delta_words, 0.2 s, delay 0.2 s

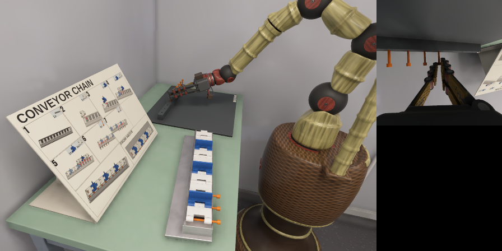R -50 405 991, -92 38 -8, 9 0 -100, 8. Camera 485, 3 51 86, 100 -6 0

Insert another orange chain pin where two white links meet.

R right 1 up 33 near 3 tipaway 0 close 8
